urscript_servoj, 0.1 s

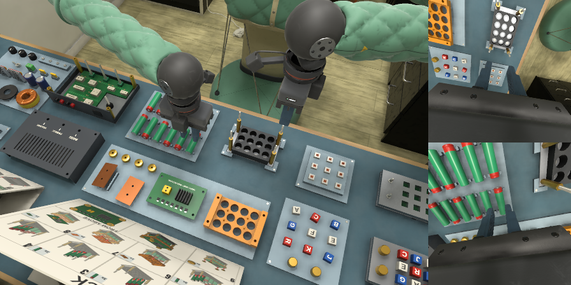R joints 97 27 -92 97 -84 90 -110, 779 2 55, 0 0 -100, -1 100 0, 23. L joints 106 49 -88 109 103 -99 151, 722 213 179, 0 0 -100, -100 0 0, 32. Torso joints 459. Base. Camera 1134 222 698, -47 -21 -86, -38 93 -1
servoj([1.6908, 0.4746, -1.5979, 1.7014, -1.4701, 1.5783, -1.9230]) # right
rq_move(203) # right
servoj([1.8423, 0.8501, -1.5438, 1.8954, 1.8038, -1.7247, 2.6405]) # left
rq_move(182) # left
set_torso([0.459])
set_base([0.000, 0.000, 0.0000])

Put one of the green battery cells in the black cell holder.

servoj([1.6888, 0.4736, -1.5988, 1.6999, -1.4717, 1.5769, -1.9237]) # right
servoj([1.8420, 0.8503, -1.5436, 1.8953, 1.8038, -1.7242, 2.6395]) # left
set_base([0.000, 0.000, 0.0002])
